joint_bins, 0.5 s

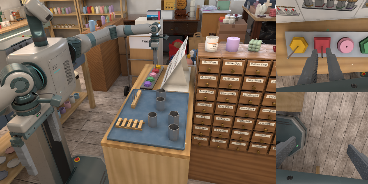R joints 101 94 -69 135 -66 113 -134, 306 -470 239, 0 0 -100, 0 -100 0, 128. L joints 79 78 -73 87 87 -96 9, 528 635 102, 0 0 -100, 1 -100 0, 20. Torso joints 687. Camera 703 -872 715, -18 85 -50, 98 18 -6

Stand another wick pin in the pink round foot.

128 128 128 128 128 128 128 255 144 125 139 132 130 101 135 41 128
